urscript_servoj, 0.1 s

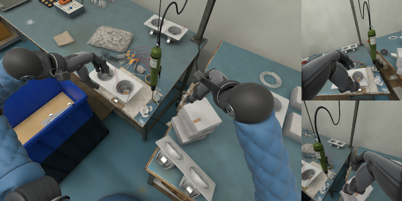R joints 122 2 -56 67 70 -90 67, 637 90 299, -7 44 -90, 99 10 -3, 62, tips 17 8 124, 27 86 125, 6 88 125, -16 86 121. L joints 143 83 -79 121 90 -89 64, 502 372 260, 22 -29 -93, -93 -34 -12, 48, tips 17 -14 124, 26 -78 125, 6 -80 125, -15 -79 121. Torso joints 141. Camera 332 32 709, 41 29 -87, 62 -78 3
servoj([2.1337, 0.0296, -0.9752, 1.1754, 1.2167, -1.5637, 1.1708]) # right
rq_move(89) # right
set_thumb([0.017, 0.008, 0.124]) # right
set_index([0.027, 0.086, 0.125]) # right
set_middle([0.006, 0.088, 0.125]) # right
set_ring([-0.016, 0.086, 0.121]) # right
servoj([2.5014, 1.4422, -1.3706, 2.1104, 1.5665, -1.5608, 1.1239]) # left
rq_move(127) # left
set_thumb([0.017, -0.014, 0.124]) # left
set_index([0.026, -0.078, 0.125]) # left
set_middle([0.006, -0.080, 0.125]) # left
set_ring([-0.015, -0.079, 0.121]) # left
set_torso([0.141])

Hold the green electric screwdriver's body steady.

servoj([2.0808, -0.0057, -0.9292, 1.1227, 1.2061, -1.4383, 1.1745]) # right
rq_move(104) # right
set_thumb([0.017, 0.013, 0.124]) # right
set_index([0.027, 0.082, 0.125]) # right
set_middle([0.006, 0.086, 0.125]) # right
servoj([2.4201, 1.4530, -1.4101, 2.1848, 1.4487, -1.4279, 1.3357]) # left
rq_move(149) # left
set_thumb([0.017, -0.015, 0.124]) # left
set_index([0.026, -0.075, 0.125]) # left
set_middle([0.006, -0.076, 0.125]) # left
set_ring([-0.015, -0.076, 0.121]) # left
